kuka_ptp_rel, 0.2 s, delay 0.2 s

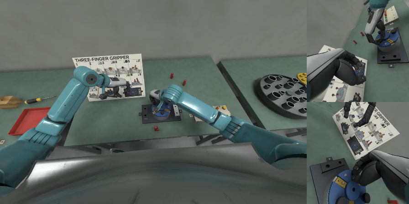R joints 30 22 -54 105 19 -70 29, 427 -44 103, -1 0 -100, 87 49 -1, 14, tips 14 32 124, 24 62 125, 6 61 124. L joints 31 29 -31 104 49 -75 -12, 466 138 171, 0 0 -100, -64 76 0, 30, tips 15 -24 124, 24 -70 125, 6 -69 125. Torso joints 458. Base. Camera 96 -6 650, 53 -4 -85, -8 -100 0

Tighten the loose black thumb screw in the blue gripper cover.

R: PTP_REL {A1 -0.13, A2 -0.55, A3 0.05, A4 -0.03, A5 -0.99, A6 -0.99, A7 1.16}
R: GRIP(0.0)
R: SET_thumb({thumb_x -0.1, thumb_y 1.6, thumb_z -1.1})
R: SET_middle({middle_x 0.0, middle_y -0.4, middle_z -1.0})
L: PTP_REL {A1 -0.05, A2 0.04, A3 0.02, A4 0.11, A5 0.00, A6 -0.01, A7 0.03}
